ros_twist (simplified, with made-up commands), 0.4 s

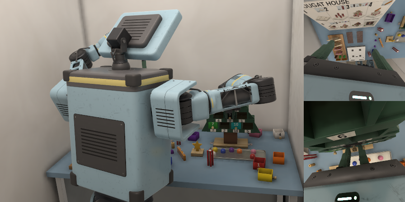R 586 -203 179, 50 16 -85, 31 -95 0, 22. L 480 296 415, 0 0 -100, 0 -100 0, 110. Base. Camera -937 -794 765, 78 55 -28, 55 -83 -8

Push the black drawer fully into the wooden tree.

right_twist: {linear: {x: 0.006, y: 0.003, z: -0.001}, angular: {x: 0.00, y: 0.00, z: 0.00}}
right_gripper: {position: 0.022}
left_twist: {linear: {x: 0.000, y: 0.000, z: 0.000}, angular: {x: 0.00, y: 0.00, z: 0.00}}
left_gripper: {position: 0.110}
cmd_vel: {linear: {x: 0.000, y: 0.000}, angular: {z: 0.000}}
